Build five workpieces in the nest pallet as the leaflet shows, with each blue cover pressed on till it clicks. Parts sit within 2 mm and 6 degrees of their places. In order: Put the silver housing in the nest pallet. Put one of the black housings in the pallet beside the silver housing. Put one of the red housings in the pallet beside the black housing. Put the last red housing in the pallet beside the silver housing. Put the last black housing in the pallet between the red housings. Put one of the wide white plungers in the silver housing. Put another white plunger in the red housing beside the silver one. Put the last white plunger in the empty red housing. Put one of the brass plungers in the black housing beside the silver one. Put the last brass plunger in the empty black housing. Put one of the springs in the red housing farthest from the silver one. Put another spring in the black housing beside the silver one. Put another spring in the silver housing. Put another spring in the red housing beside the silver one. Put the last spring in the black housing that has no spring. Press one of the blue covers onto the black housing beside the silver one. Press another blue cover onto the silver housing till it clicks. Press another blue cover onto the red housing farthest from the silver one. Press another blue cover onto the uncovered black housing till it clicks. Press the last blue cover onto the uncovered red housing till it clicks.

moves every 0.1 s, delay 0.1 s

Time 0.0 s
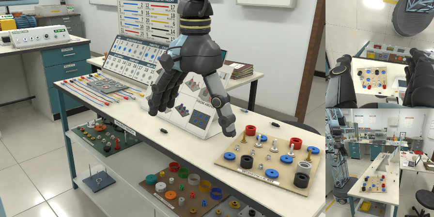C524 R520569393500600500426500567152t500408676i530590678m500590678r470590678e478392391

hold
B505500500
B517500500
B533500500
B546500500
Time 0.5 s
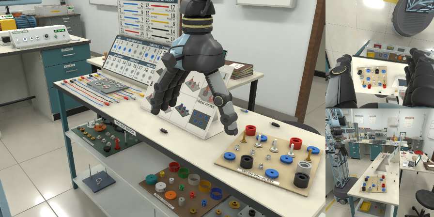C524 R522569395500600500426500567152t500408676i530590678m500590678r470590678e479392393

B553500500
B554500500
B548500500
B536500500
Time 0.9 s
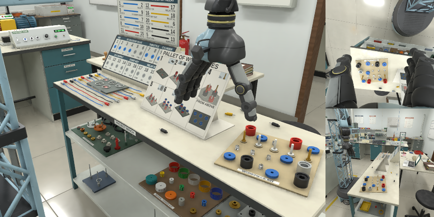C524 R537569412500600500426500567152t500408676i530590678m500590678r470590678e493392408

B520500500
hold
hold
hold
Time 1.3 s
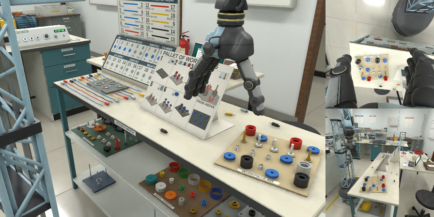C524 R542569417500600500426500567152t500408676i530590678m500590678r470590678e500392416

hold
hold
hold
hold
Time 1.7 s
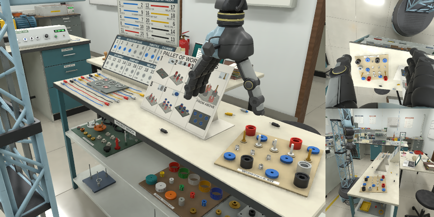C524 R542569418500600500426500567152t500408676i530590678m500590678r470590678e500392416

hold
hold
hold
hold
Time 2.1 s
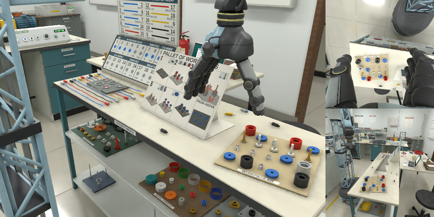C524 R542569417500600500426500567152t500408676i530590678m500590678r470590678e500392415

R500499500e497500500
Re496501500
Re495502499
Re494502499
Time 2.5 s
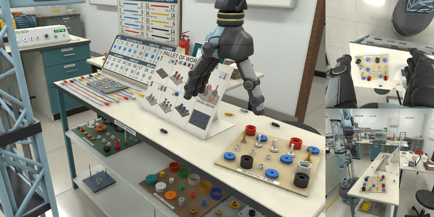C524 R542569417500600500426500567152t500408676i530590678m500590678r470590678e499392415

Re493503500
Re492503500
Re491503499
Re491504499
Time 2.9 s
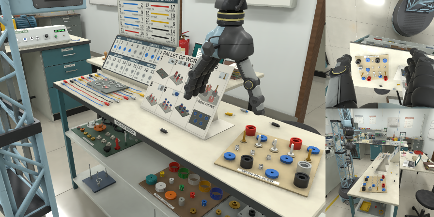C524 R542569417500600500426500567152t500408676i530590678m500590678r470590678e496393415

Re489504499
Re488505499
Re487506500
R500499500e486506500
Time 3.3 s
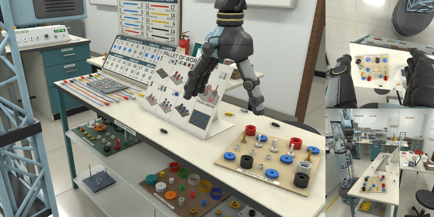C524 R542569417500600500426500567152t500408676i530590678m500590678r470590678e492395415

Re486507500
Re485507500
Re485508501
Re485509501
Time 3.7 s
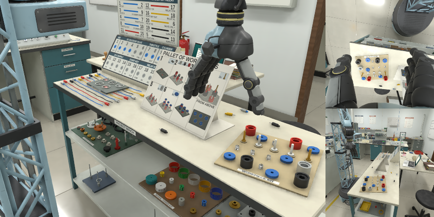C524 R542569417500600500426500567152t500408676i530590678m500590678r470590678e486398416

Re485509501
Re485509501
Re485510502
Re485510502
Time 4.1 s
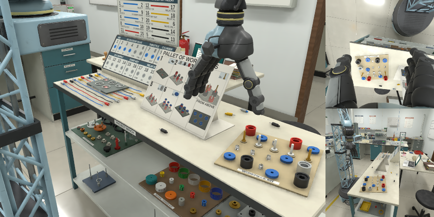C524 R542568417500600500426500567152t500408676i530590678m500590678r470590678e480401416

Re485510502
Re486510503
Re486511503
Re486511504
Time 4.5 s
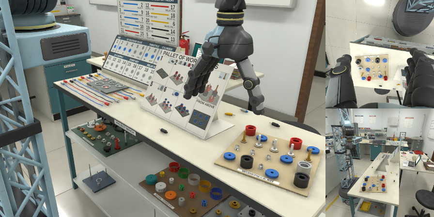C524 R542568417500600500426500567152t500408676i530590678m500590678r470590678e474405418

Re486512504
Re486512504
Re486512505
Re487513505
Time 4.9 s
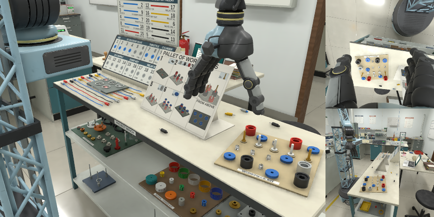C524 R542568417500600500426500567152t500408676i530590678m500590678r470590678e468410420

Re487513505
Re487513505
Re487513506
Re488514506
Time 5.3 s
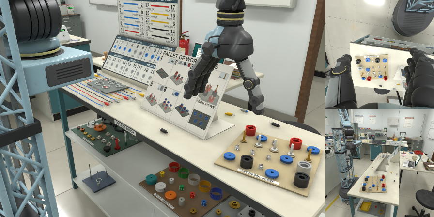C524 R542568417500600500426500567152t500408676i530590678m500590678r470590678e462415422

Re488514506
Re488514506
Re489514506
Re491512505
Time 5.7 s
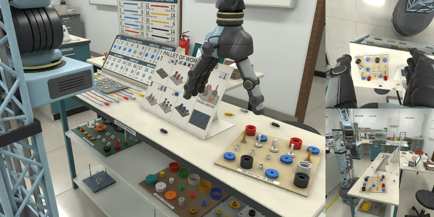C524 R542568417500600500426500567152t500408676i530590678m500590678r470590678e457421425

R500501500e493510504
Re495509503
Re495508503
Re496507503
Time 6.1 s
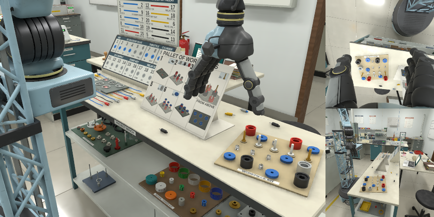C524 R542569417500600500426500567152t500408676i530590678m500590678r470590678e453425427

hold
R500501500e497505502
Re498504501
hold
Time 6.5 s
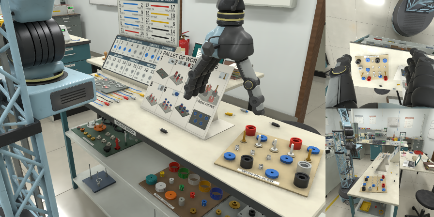C524 R542569417500600500426500567152t500408676i530590678m500590678r470590678e452427428

hold
hold
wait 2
Ri500502499r500502499
Ri500511495r500511495
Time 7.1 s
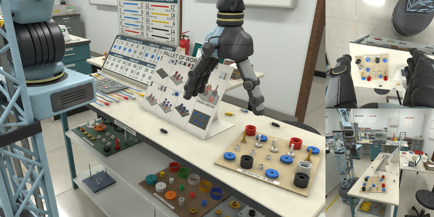C524 R542569417500600500426500567152t500408676i530590678m500590678r470590678e451428428

Ri500517491r500517491
Ri500523487r500523487
Ri500521487r500521487
Ri500519487r500519487
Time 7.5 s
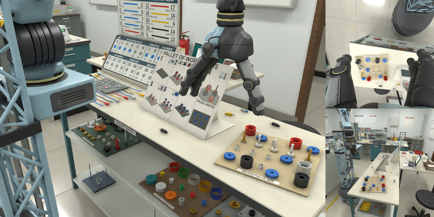C524 R542569417500600500426500567152t500408676i530605671m500590678r470605671e451428428

Ri500512491r500512491
hold
hold
R503501501500499500500t500504500m500497500
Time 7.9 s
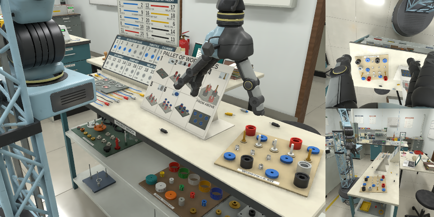C524 R542569417500600500426500567152t500407676i530624658m500590678r470624658e451428428

R508503503500498500500t500507500m500493500
R515507505500498500500t500510500m500490500
R522510506500498500500t500510500m500490500
R530514508500497500500t500510499m500490499
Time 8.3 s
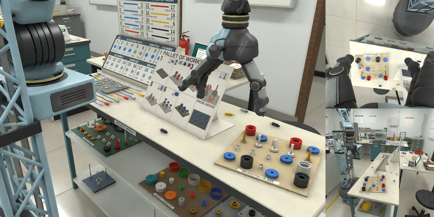C524 R545570418500600500424500565145t500414676i530624658m500583679r470624658e454430427

R537518510500496500500t500508499m500490499
R543522513500496499500t500507500m500489500
R547524514500496499500t500506500m500489500
R549524512500496499500t500507500m500489500
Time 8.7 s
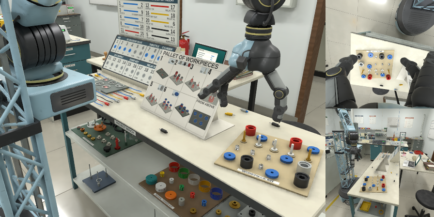C524 R562579423499600500421499561120t500425676i530624658m500569678r470624658e468438422

R550523510499496499500t500507500m500488500
R551522512499497499500t500508500m500488500
R552521516500496499500t500508499m500488500
R551523517500496499500t500509500m500488500
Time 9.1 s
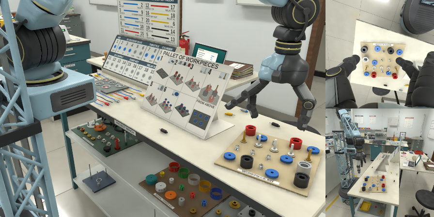C524 R583588428499600500418499557099t500433676i530624658m500555678r470624658e487451420

R549525515500496499500t500509500m500488500
R546529515500496498500t500509500m500495500
R543533514499496498500t500510500m500495500
R535536511499497498500t500510500m500497500
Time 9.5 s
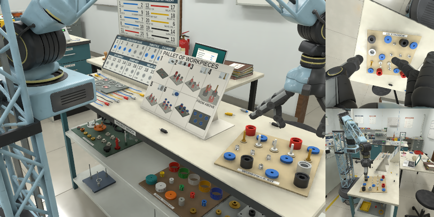C524 R603599434499600501414499552078t500442676i530624658m500544678r470624658e504468422

R527537508500497499500t500509500
R518532505500497499500t500510500m500498500
R511527502500497498500t500503499m500494499
R506518502500497498500t500512498i500498502m500479495r500498502
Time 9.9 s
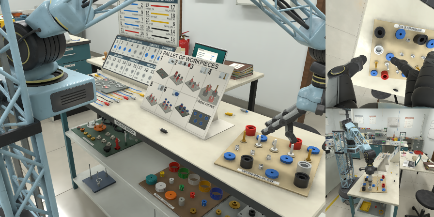C524 R614614437499600500412499548065t500452676i530624658m500541678r470624658e516484425

R504511500500498499500t500502500i500501499m500500501r500501499
R502505500t500502500m500502501
R500502500t500500501m500511502
Ri500502498r500502498
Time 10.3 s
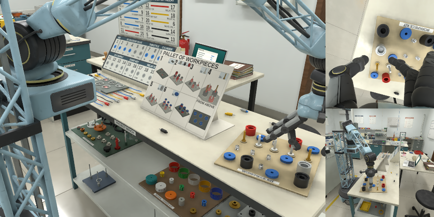C524 R615618438499600500411499546056t500457675i530623659m500536678r470623659e518488425

hold
Rm500502500
R499501500
R499503499i500503497r500503497
R498507498
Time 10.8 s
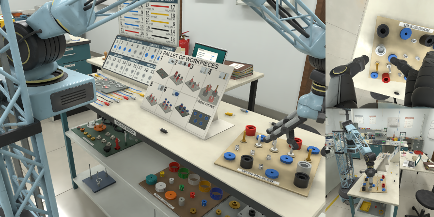C524 R615618438500600500411500546059t500457676i530623659m500540678r470623659e518488425

R497511498
R497515498
R497518499
R498519499
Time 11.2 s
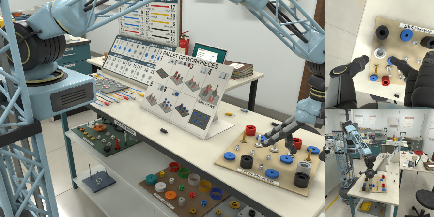C524 R614623437500600500411500546059t500457676i530622659m500540678r470622659e519490424

R499518500
R499516501
R499513501
R499508501
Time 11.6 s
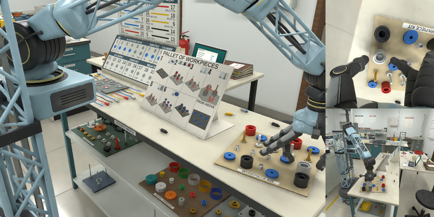C524 R614630437500600500411499546059t500457676i530622659m500540678r470622659e520494424

R500505501
hold
R500501500
hold
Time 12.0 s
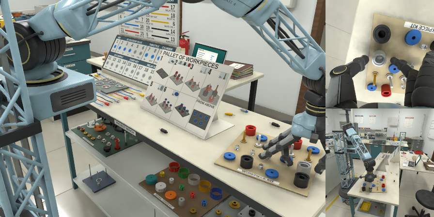C524 R614633437500600500411500546059t500457676i530622659m500540678r470622659e521496424

hold
Rt500502500i500502498m500499500r500502498
Rt500505500m500495500
Rt500505500
Rt500505500i500503497r500503497
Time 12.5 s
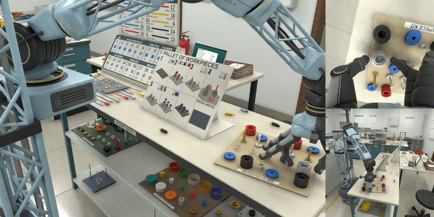C524 R614633437500600500411500546055t500460676i530621660m500538678r470621660e521496424

Rt500505500m500495500
Rt500505500m500495500
Rt500505500
Rt500505500m500496500
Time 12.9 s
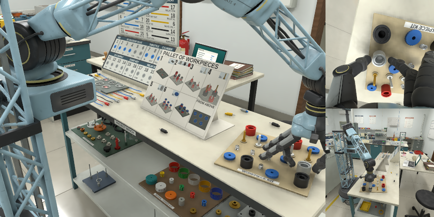C524 R614633437500600500411500546044t500465676i530621660m500533678r470621660e521496424

Rt500505500m500496500
Rt500501500m500496500
Rt500499500m500496500
Rt500503499m500498499
Rt500508498i500501499m500492498r500501499
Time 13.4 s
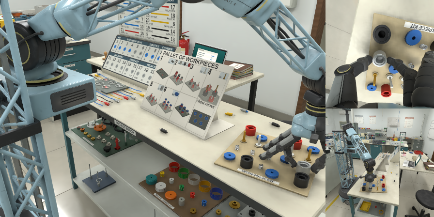C524 R613633437500600500411500546038t500467676i530621660m500529678r470621660e521496424

Rt500512497i500497502m500485496r500497502
Rt500512497i500494505m500483495r500494505
Rt500512497i500493505m500482495r500493505
Ri500495504r500495504
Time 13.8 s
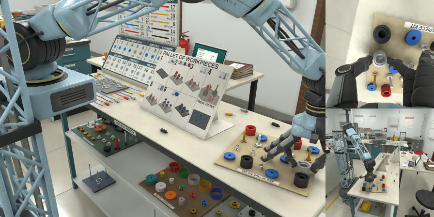C524 R614633437500600500411500546034t500470676i530613667m500528678r470613667e521496424

Ri500496503r500496503
Ri500494504r500494504
R500499500i500497502m500482494r500497502
R500496500
R500493499i500499501r500499501
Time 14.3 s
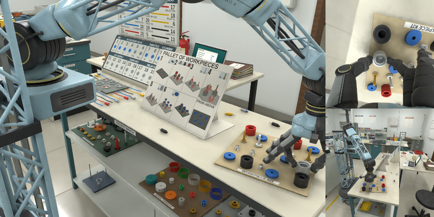C524 R614633437500600500411500546034t500470676i530607671m500528678r470607671e521496424

R499487499
R499482499
R499474500i500500499r500500499
R498468501
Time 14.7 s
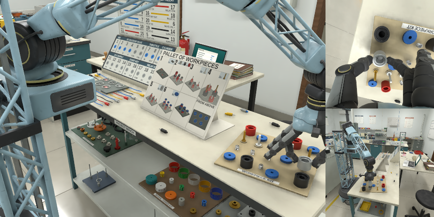C524 R614628437500600500411500546034t500470676i530607671m500528678r470607671e520492424

R493462503i500500499r500500499
R486461507500499500500i500494503r500494503
R473467515i500492505r500492505
R459477525i500492504r500492504e475461506
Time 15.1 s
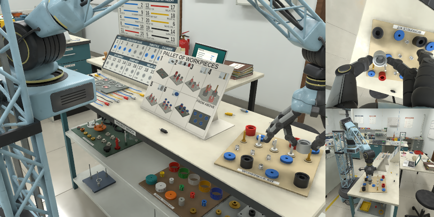C524 R609612439501600500411501545034t500470676i530604672m500528678r470604672e514481424

R446488534500498501500e473460509
R437494539500495501500e473460513
R431497541500494501500i500497501r500497501e472460516
R428497541500493501500e471463518
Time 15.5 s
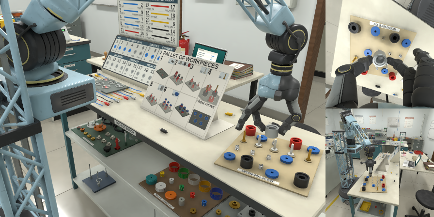C524 R586607453501600500409501541034t500470676i530597675m500528678r470597675e503464429

R429498541500493501500e473467519
R432498542500492501500e475471521
R433498544500492501500
R434497546500491502500
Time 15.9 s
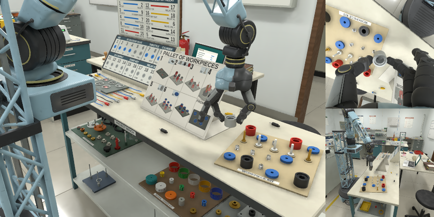C524 R557607470501600499405502531034t500470676i530595676m500528678r470595676e491449437

R435498548500491502500
R437499549501491501500
R439499553501490501500
R440497555500490501500
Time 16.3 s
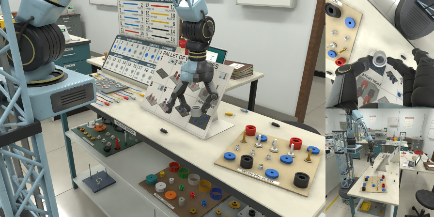C524 R533606488501600499402501521033t500470676i530595676m500528678r470595676e482440450

R443498557500490501500
R446499557500490501500
R448499555500489502500
R450499555500489501500
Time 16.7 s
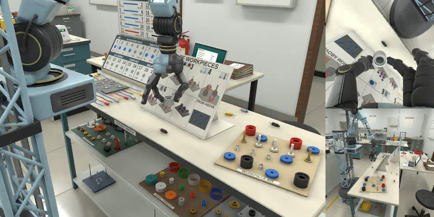C524 R509605511501600499400501506033t500470676i530595676m500528678r470595676e475435466

R452501554501490501500e494501531
R454503552501491501500e497504532
R456504551501491501500e498506534
R456503554501491501500
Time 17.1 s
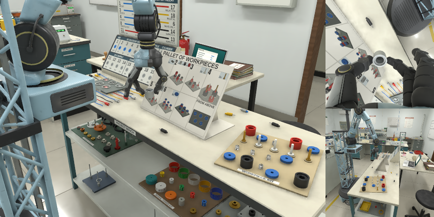C524 R487606536501600499400501490033t500470676i530595676m500528678r470595676e471435481

R455502558500491501500
R456500562500490501500
R457499566501490500500
R460499570501490500500
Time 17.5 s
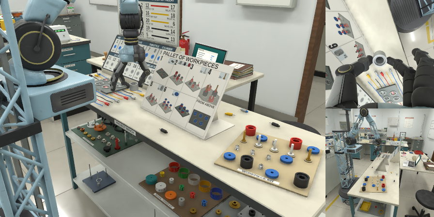C524 R468607561500600499403500476033t500471676i530595676m500528678r470595676e469439498

R464500573500490500500
R470501574500490501500
R475502573501491501500
R480504570501492500500
